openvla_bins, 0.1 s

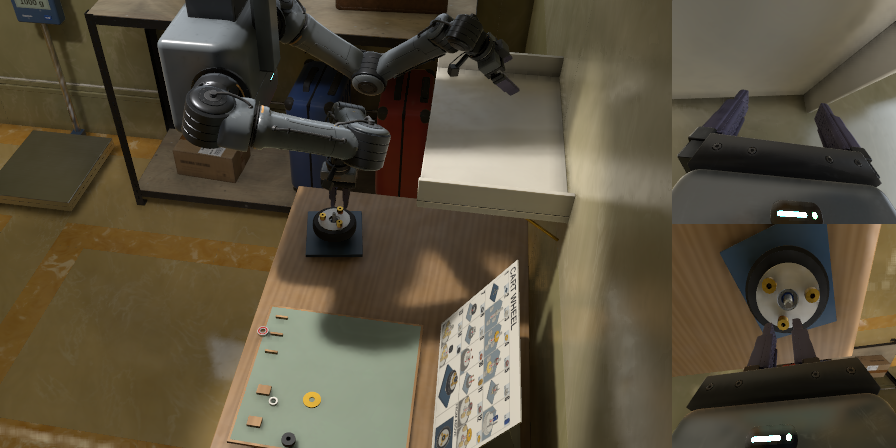R 10 -63 2032, 2 73 69, -99 -10 13, 25. L 441 -383 1841, 66 32 67, -5 -88 47, 94. Base. Camera 1459, -2 -73 -69

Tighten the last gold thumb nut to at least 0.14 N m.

128 128 128 127 98 99 67 128 128 128 128 128 128 255 128 128 128
